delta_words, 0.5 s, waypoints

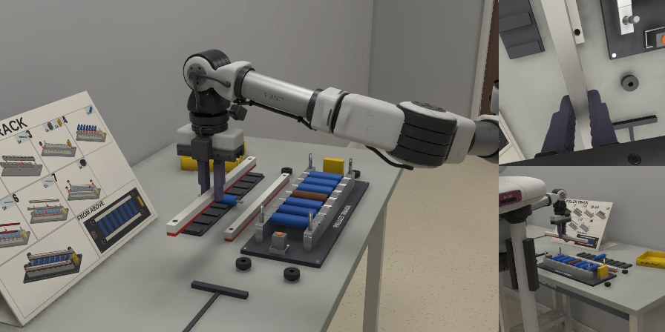R -70 414 1009, 1 100 1, 93 0 -38, 15. Base. Camera 1354, 0 34 94, 100 1 0

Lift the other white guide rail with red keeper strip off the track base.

R left 31 down 77 near 15 tipleft 1 close 15 B500500500
